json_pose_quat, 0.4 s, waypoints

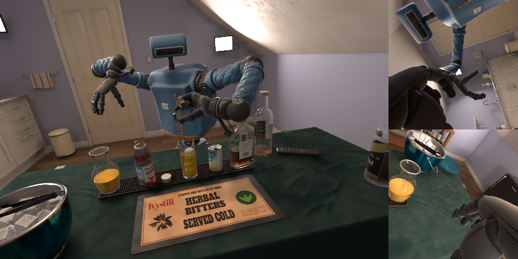R 562 1 1018, 0 0 -100, 100 0 0, 96, tips 17 -13 122, 29 106 123, 6 107 125, -18 107 121. L 551 387 1031, 64 -75 -19, 67 66 -34, 34, tips 17 -11 115, 27 -81 115, 6 -43 73, -13 -40 65. Camera 1030 834 1218, -74 -57 -37, -58 81 -9
{"right": {"position": [0.562, 0.001, 1.018], "rotation": [0.000, 0.707, 0.707, -0.001], "gripper": 0.096, "thumb": [0.017, -0.013, 0.122], "index": [0.029, 0.106, 0.123], "middle": [0.006, 0.107, 0.125], "ring": [-0.018, 0.107, 0.121]}, "left": {"position": [0.551, 0.387, 1.031], "rotation": [0.523, 0.193, 0.746, -0.365], "gripper": 0.034, "thumb": [0.017, -0.011, 0.115], "index": [0.027, -0.081, 0.115], "middle": [0.006, -0.043, 0.073], "ring": [-0.013, -0.040, 0.065]}}

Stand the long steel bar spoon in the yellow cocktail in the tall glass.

{"left": {"gripper": 0.046, "thumb": [0.017, -0.002, 0.122], "index": [0.027, -0.088, 0.122], "middle": [0.006, -0.044, 0.075], "ring": [-0.013, -0.040, 0.067]}}
